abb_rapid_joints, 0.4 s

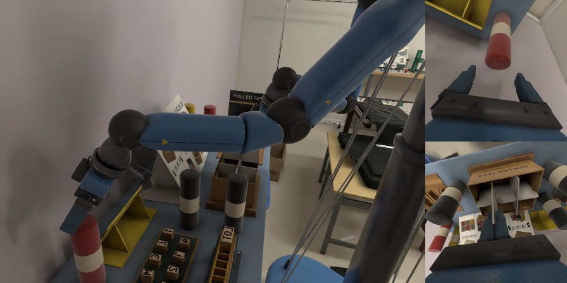R joints -45 -2 117 -13 -99 37, 388 20 222, 34 2 -94, -7 100 0, 6. L joints 30 34 61 7 -64 -13, 670 535 221, 50 17 -85, -32 95 0, 86. Torso joints 832. Camera 291 915 626, 23 -87 -44, -96 -28 6
T_ROB_R: MoveAbsJ [-45.0,-2.3,117.1,-13.4,-99.1,36.9], vmax, fine, tool0;
T_ROB_R: g_MoveTo 6.4;
T_ROB_L: MoveAbsJ [30.5,34.2,61.2,6.7,-64.1,-12.8], vmax, fine, tool0;
T_ROB_L: g_MoveTo 86.0;
Set_torso [832.0];

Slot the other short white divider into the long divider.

T_ROB_R: MoveAbsJ [-45.1,-2.8,115.8,-13.3,-97.3,37.4], vmax, fine, tool0;
T_ROB_R: g_MoveTo 0.4;
